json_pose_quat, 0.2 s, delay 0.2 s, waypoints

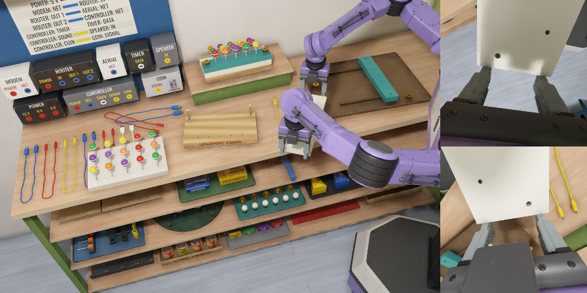R 522 -153 138, 0 -2 -100, 100 0 0, 67. L 522 155 137, 0 2 -100, -100 0 0, 67. Base. Camera 346 1065 1159, 30 -62 -73, -94 -34 -9
{"right": {"position": [0.522, -0.153, 0.138], "rotation": [0.008, 0.708, 0.706, -0.008], "gripper": 0.067}, "left": {"position": [0.522, 0.155, 0.137], "rotation": [0.006, -0.706, 0.708, 0.006], "gripper": 0.067}, "base": [0.000, 0.000, 0.000]}

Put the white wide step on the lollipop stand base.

{"right": {"position": [0.520, -0.143, 0.140], "rotation": [0.001, 0.705, 0.709, 0.000], "gripper": 0.066}, "left": {"position": [0.520, 0.148, 0.139], "rotation": [-0.001, -0.710, 0.705, 0.000], "gripper": 0.066}, "base": [0.000, 0.000, 0.234]}
